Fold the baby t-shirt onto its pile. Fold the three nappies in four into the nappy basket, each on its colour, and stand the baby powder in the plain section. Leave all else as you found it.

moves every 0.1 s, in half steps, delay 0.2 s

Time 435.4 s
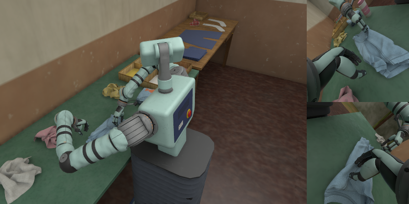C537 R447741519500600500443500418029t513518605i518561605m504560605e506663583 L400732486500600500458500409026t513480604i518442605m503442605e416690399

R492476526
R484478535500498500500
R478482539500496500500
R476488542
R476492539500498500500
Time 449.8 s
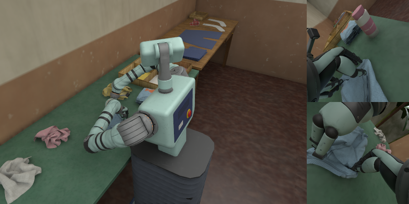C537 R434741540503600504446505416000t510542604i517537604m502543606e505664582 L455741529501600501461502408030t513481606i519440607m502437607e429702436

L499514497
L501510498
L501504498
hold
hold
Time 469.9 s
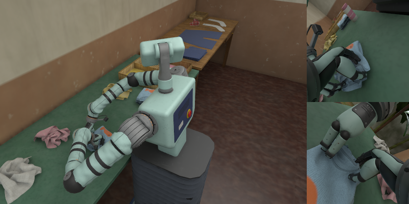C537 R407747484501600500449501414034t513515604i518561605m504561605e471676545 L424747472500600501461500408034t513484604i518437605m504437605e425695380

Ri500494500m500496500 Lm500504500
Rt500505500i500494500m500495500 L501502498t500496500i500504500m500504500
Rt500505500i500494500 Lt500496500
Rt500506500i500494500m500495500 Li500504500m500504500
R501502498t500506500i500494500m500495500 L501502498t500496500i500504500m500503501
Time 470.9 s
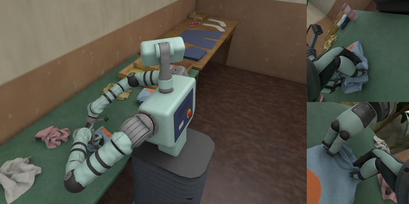C537 R407747484501600500449501414014t513521605i518547606m504548605e471676545 L424747472500600501461501408017t513475605i518446605m503445605e425695380

Rm500495500 L499502497t500494500i500505500m500499500
Rm500495500 Lt500494499i500505500
Ri499498499m500495500 L500502500t500493500i500505500
Rt500508499i499498499m500498499 Lt500493500i500506500m500499501
Rt501513498i499496498m500498498 Li500507500
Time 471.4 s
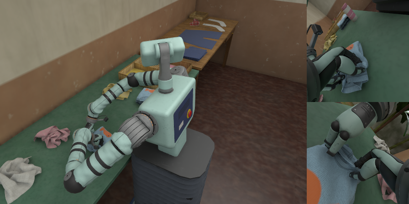C537 R406747484501600500449501414008t513520605i519539605m504541606e471676545 L424747472500600501461501408010t513471605i518451606m503445605e425695380

R502502501t501515497i499494498m500498498 Lt500491499i500508499
Lt501495498i500509497
Lt502490497i499507498m500501500
Rt501512497i498493497m500497499 Lt502486496i499509497m500502500
Lt502483495i498510497m500503500
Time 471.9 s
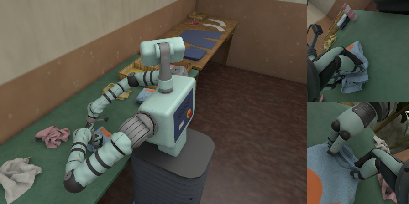C537 R407747484501600500449501414003t513524604i518539605m503540605e471676545 L424747472500600501461500408006t511469606i519455606m504445605e425695380

hold
Rm501497498
hold
Li499510496
hold
hold
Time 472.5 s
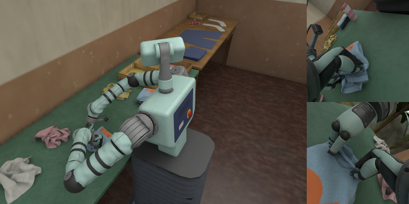C537 R407747484501600500449501414003t512524605i516539604m504539605e471676545 L424747472500600500461500408004t510468606i518456606m504447605e425695380

Lt503483495
R502500501499500502500t502519494i500489495m500495497 L502500501t504476491i499514494m500504498
R502494501t503529489i499483491m500492496 L501494503497500501500t506466485i498520490m500507497
R503486502496500502500t504531487i498481490m500491495 L502486504496500502500t506464483i498522489m500508497
R504480505493500503500 L504478505495500504500
R505474506492500504500t504531486m499490494 L505474506493500503500t506466483
R507472505494500505500t504531486 L505472506493500503500t506466483
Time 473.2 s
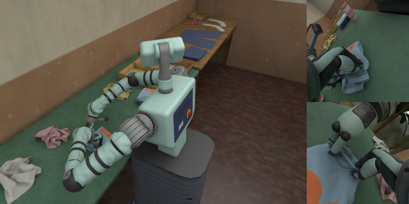C537 R407746484500600499449499414001t512525605i517538604m505539605e472676546 L424746472499600499461499408001t510466606i518455606m503449604e424694380

R505472503495500504500m500489494 L505472506495500504500
R505472503493500503500t504531486 L504472505495500504500
R505474503493500503500 L504476505493500503500
R505482503496500502500t504532486 L504480505
R504488501 L502486504
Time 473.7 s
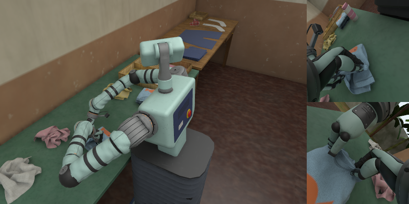C537 R407739485497600493449492414000t512526604i518538604m503539605e474674551 L425739473496600494461493408001t510465605i518455606m503449604e420690383

R503494499499500502500
Rt505533485
hold
R503496499 L504498501499500502500
hold
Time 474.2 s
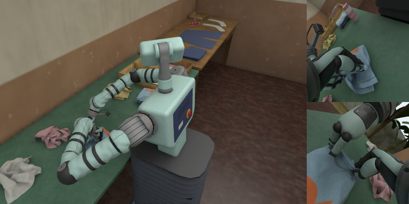C537 R407737485495599491449490414000t512526605i518538604m503539606e475673553 L425737474496600492461491408001t510465605i518455606m503449604e419688384

hold
hold
hold
R504498498
hold
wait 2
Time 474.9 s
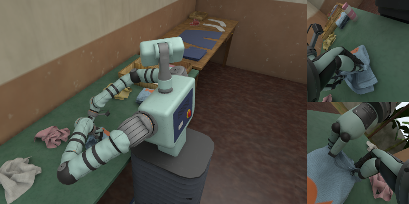C537 R407737485495599491449490414000t512526605i518538604m503539605e475673553 L425737474495599491461490408001t510465605i518455606m503449604e419688384

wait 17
R501506498505500496500 L499506494505500496500
R499516494509500494500 L498514489512500493500
R499522494512500493500 L497518486513500495500
R499520494512500493500 L497518486511500495500
R501510498508500496500 L500510493507500497500
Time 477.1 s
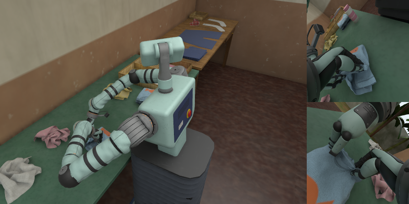C537 R407740485498600495449495414000t512526605i518538604m503538605e473673550 L424739473498600497461496408001t510465605i518455606m503449604e421690382

hold
L503498502
hold
hold
hold
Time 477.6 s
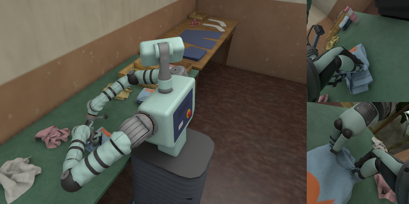C537 R407742484501600500449501414000t512526605i518538604m503538605e471673547 L424742471500600501461501408001t510465605i518455606m503449604e423692379

L499496497503500499500t506469485i497521490m501506497
L498496496504500498500t504488495i499506497m500497500
L498496496508498496500t503515500i500484500m500486501
L495496497509498494500t503525500i500474499m500481501
L495496497508500496500t504528499i499476498m500480500
L496496495509500497500t501523499i499481499m500489500
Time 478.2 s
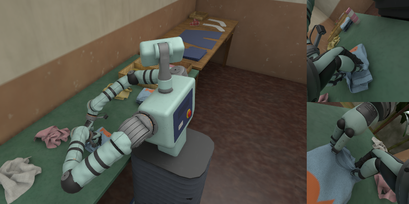C537 R407742484501600500449501414000t512526605i518538604m503538605e471673547 L423741471502600504461505408004t510465605i519453606m503445605e425692377

L496494495511500495500t500512499i499492499
L495494497511500495500t499505499i500497500
L495494497511500495500
L495494497508500496500
L497494498505500496500
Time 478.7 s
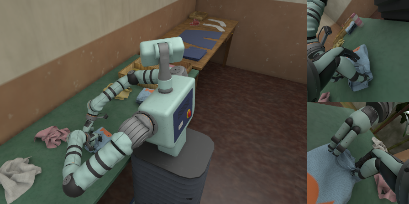C537 R407742484501600500449501414000t512526605i518538604m503538605e471673547 L421741470507599514462515409055t513495605i518427605m503427605e427693374

L498496499504500498500
L501496498503500499500
L503496499
hold
hold
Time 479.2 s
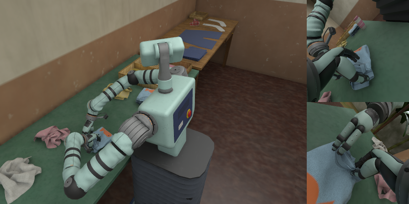C537 R407742484501600500449501414000t512526605i518538604m503538605e471673547 L420740469510598519462521410055t513495604i518427605m503427605e429694372

L502506501
L501516498
L501520498
L501518498
L502510501498500499500
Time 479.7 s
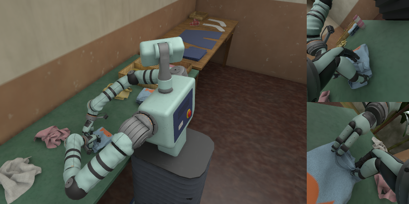C537 R407742484501600500449501414000t512526605i518538604m503538605e471673547 L420743469510598519462521410055t513495604i518427605m503427605e429695373

L502502501
hold
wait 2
L503500499
L503502499
L503502502
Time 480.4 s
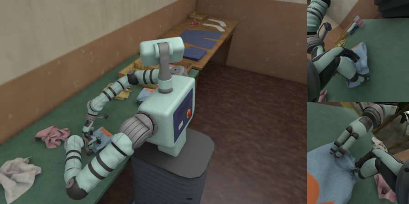C537 R407742484501600500449501414000t512526605i518538604m503538605e471673547 L420745469510598518462521410055t513495604i518427605m503427605e430696373

L503502502
L502502501
L503504499
L503504499
L502502501
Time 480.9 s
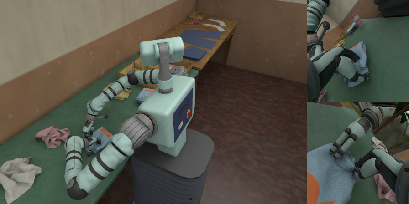C537 R407742484501600500449501414000t512526605i518538604m503538605e471673547 L420747469510598518462521410055t513495604i518427605m503427605e430697374

L502504501t500500501m500501500
Lt500499501
hold
hold
hold
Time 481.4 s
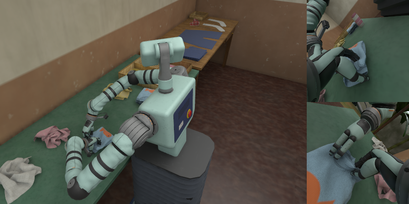C537 R407742484501600500449501414000t512526605i518538604m503538605e471673547 L420747469510598518462521410055t513495604i518427605m503427605e430697374

L504502501t499495500i500506500m500505500
hold
Lt500496500m500505500
Lt500496500i500505500m500505500
Lt500495500i500505500m500505500
Li500505500m500505500
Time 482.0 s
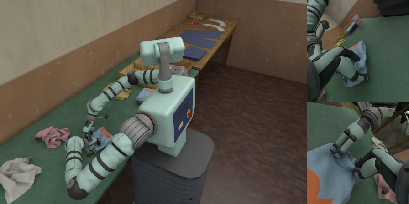C537 R407742484501600500449501414000t512526605i518538604m503538605e471673547 L420747468510598518462520410050t513493605i518432605m503430605e430697374

Lt500495500i500505500m500505500
L502502501t500495500i500505500m500505500
Lt500495500i500505500m500506500
Lt500495500i500505500m500506500
Lt500495500i500505500m500506500
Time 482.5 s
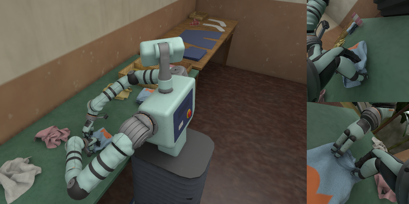C537 R407742484501600500449501414000t512526605i518538604m503538605e471673547 L420747469510598518462521410041t513490605i518438605m503435606e430697374

L503502499t500495500i500505500m500506499
Lt500495500i500505500m500507499
L503504499t500495500i500506500m501504499
Lt500495500i500506500m501501500
Lt500495500i500507500
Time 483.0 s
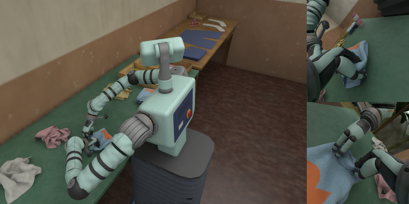C537 R407742484501600500449501414000t512526605i518538604m503538605e471673547 L420748469510598519462521410030t513484605i518444606m503439606e430697374

Lt500495500i500508499
Lt499495500i500504499
Lt499494500
hold
Lt500494500
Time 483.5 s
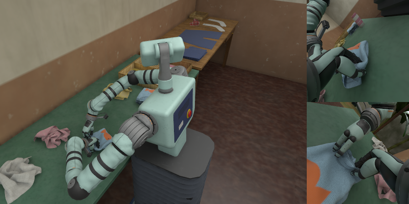C537 R407742484501600500449501414000t512526605i518538604m503538605e471673547 L420748469510598519463522410021t513478605i518449606m504440605e430698374

Lt500494500
Lt500494500
Lt500494499
Lt500493499
hold
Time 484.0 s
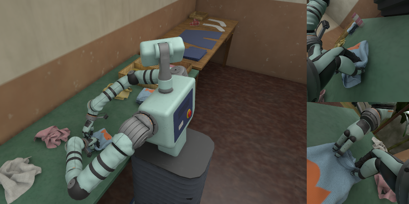C537 R407742484501600500449501414000t512526605i518538604m503538605e471673547 L420748469510598519463522410015t513471605i518448606m504439605e431698374

Lt500495500
Lt500495500
Lt500494500
Lt500492499
Lt501493497i499506498m500502499
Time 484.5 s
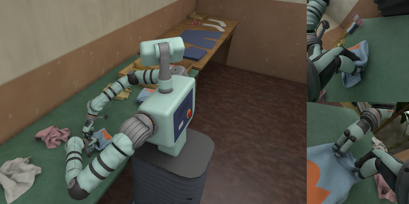C537 R407742484501600500449501414000t512526605i518538604m503538605e471673547 L420748469510598519463522410011t512467605i518447606m504439606e431698374

R503494499 L504498501t502484494i499514496m500507498
R503490502497500501500 L506492502496502502500t503475489i498520493m500511497
R505488503496500502500 L506482502494502505500t505468484i498524490m500513497
R505486503496500502500 L507472505491500506500m500510497
R505482503496500502500 L508468506492500504500
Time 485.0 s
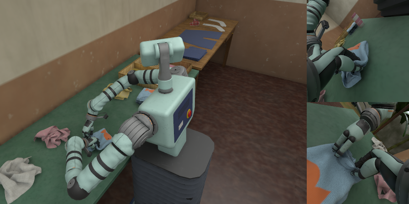C537 R407742484501600499449500414000t512526605i518538604m503538605e472673547 L420747469510598518462521410005t511463605i517449606m504442604e430697374

R505480503496500502500 L505468506492500504500t505469483i498524489m500508497
R504480505496500502500 L505470506492500504500t505469484
R504482505496500502500 L507468505492500504500
R503486502496500502500 L507474505492500504500
R503488502 L505482503495502504500
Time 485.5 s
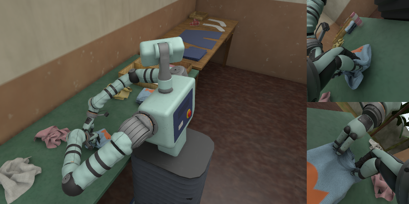C537 R407738485499600496449496414000t512526605i518538604m503538605e473672551 L421740470505599511461512409002t510462605i518450606m503445604e426692375

L503488502
hold
hold
hold
hold
R505486503499500502500 L505484506497498501500
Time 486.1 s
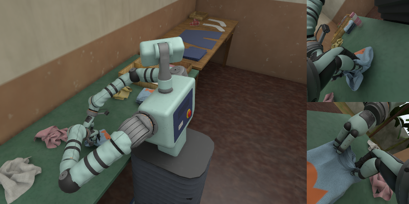C537 R407736486498600494449494414000t512526605i518538604m503538605e474671552 L421736470503600507460508409002t510462605i517450606m503445604e423689376

R504474508e501484513 L509472511496498502500
R508462513499498502500e502476518 L513462516496500502500
R512456518 L515456520494500501500
R514452519497500501500 L520452524493500503500
R515454517 L523454523495498504500
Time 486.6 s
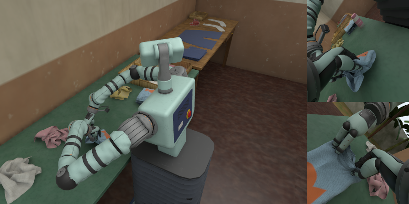C537 R408730487497600493450493414000t512526605i518538604m503538605e474668555 L423730473502600504461505408001t510462605i517450606m503445604e421687378

R514456515500498500500 L524454526496498502500
R514458515503496499500 L525456527497498501500
R515460517504496498500 L524456529500496500500
R515462517505496496500 L524456529500496500500
R516462518505494496500 L526460530500496500500
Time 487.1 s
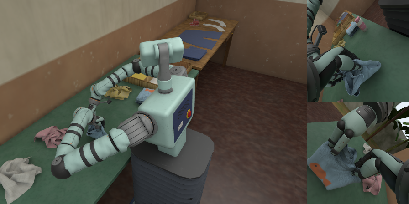C537 R411719492497600494451493413000t512526605i518538604m503538605e477661561 L429718480500600500463500407001t510462605i517450606m503446604e414681386

R518462520505494496500 L527462531500494500500
R519462518507496497500 L527462531500494500500
R519460518506496499500 L527462531500496500500
R518460520504492498500 L526462530500494500500
R518462520501488498500e512480511 L525462531500490500500
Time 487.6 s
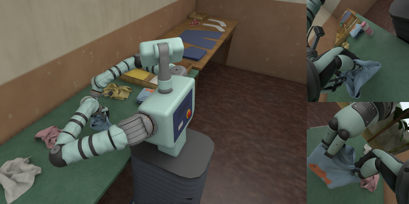C537 R415709498499600499455499411000t512526605i518538604m503538605e480653565 L435708488500600500467500405001t509462605i517450606m503446604e410676396

R518462520500488500500 L525460531501488498500
R520460521500488500500 L526460532503488499500e493484546
R520462521501488498500 L526460532502488501500e493482549
R519464522501488498500 L522460532500488500500
R516470518498490499500 L517468524500490500500
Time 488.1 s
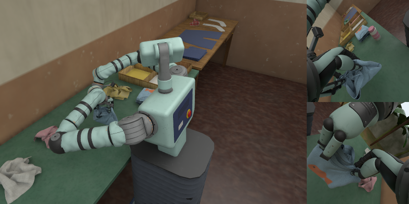C537 R420699503500600500464500407000t512526605i518538604m503538605e484647569 L441698497500600500477500403001t509462605i517450606m503446604e407670407

R514478512498494499500 L513478516500494500500
R507486505 L507486507
R503494499
hold
hold
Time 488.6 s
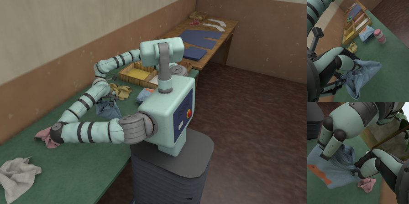C537 R423693507500600500470500405000t512526605i518538604m503538605e487645572 L444692503500600500483500401001t509462605i517450606m503446604e406664416

hold
hold
hold
hold
hold
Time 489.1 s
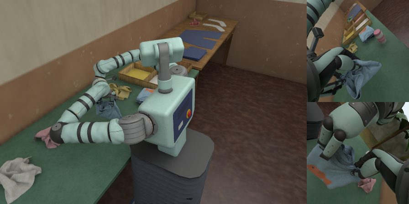C537 R423693507501600500470500405000t512526605i518538604m503538605e487645572 L444692502500600500483500401001t509462605i517450606m503446604e406664416

B500497500
B500490500
B499481500
B499473500
B499464500
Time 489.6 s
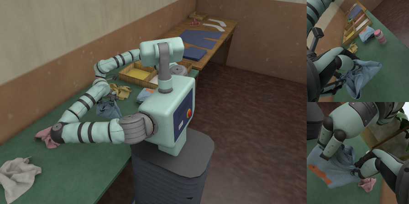C537 R423693509501600500470500405000t512526605i518538604m503538605e488645574 L445692504501600500483501401001t509462605i517450606m503446604e407664418

B498456500
B498450500
B498444500
B498439501
B498436501
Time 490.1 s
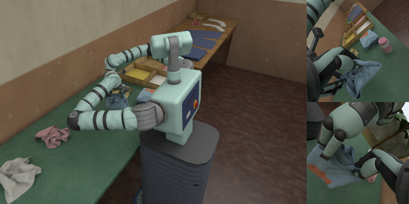C537 R436693529501600500470500405000t512526605i518538604m503538605e499645592 L457692525500600500483500401001t509462605i517450606m503446604e417664436

B497433500
B497431500
B497431500
B498433500
B498435500
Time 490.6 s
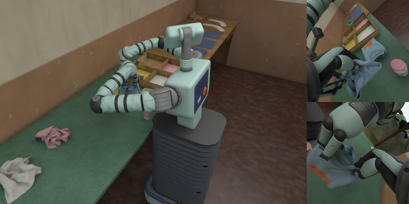C537 R454693561501600500470500405000t512526605i518538604m503538605e516645622 L476692556500600500483500401001t509462605i517450606m503446604e436664466

B498438500
B498443500
R501496496502498501500 B498449500
B498455500
B498462500
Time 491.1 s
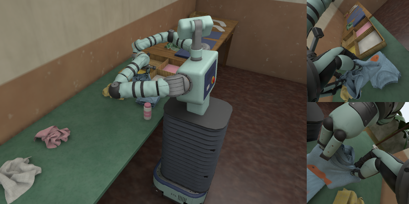C537 R471693591500600499470500405000t512526605i518538604m503538605e534645653 L493692586500600500483500401001t509462605i517450606m503446604e453664496

B499471500
B499479500
B500488501
hold
hold
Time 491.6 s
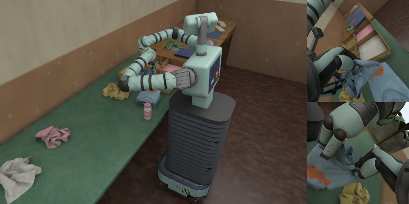C537 R480693605500600500471500404000t512526605i518538604m503538605e543645669 L501692601500600500483500401001t509462605i517450606m503446604e463664512

hold
hold
hold
hold
hold
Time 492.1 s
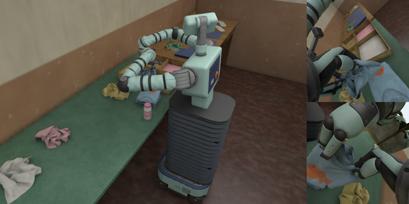C537 R479693605500600500471500404000t512526605i518538604m503538605e544645670 L501692600500600500483500401001t509462605i517450606m503446604e463664513

hold
hold
hold
hold
R513498506 L511498505
